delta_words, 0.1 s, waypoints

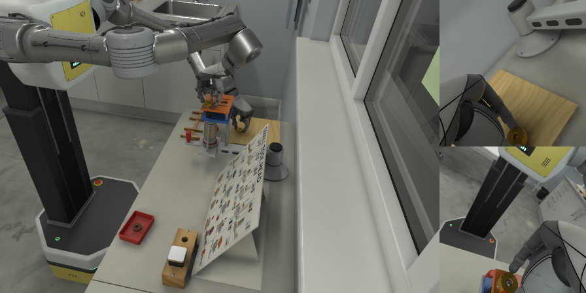R -7 526 926, 0 100 0, -87 0 50, 18, tips 15 27 134, 17 75 135, 7 47 80, -11 43 71. L 134 787 1153, 0 100 0, -86 0 51, 12, tips 15 -31 134, 16 -68 136, 7 -49 67, -11 -47 60. Base. Camera 816, 3 61 79, 100 -5 0

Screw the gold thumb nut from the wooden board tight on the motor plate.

R near 1 tipnear 1 close 6t501504500i500496500m500500500r500500499 L right 0 ccw 1 close 12t498486496i502515496m500501501r500500500 B500500500
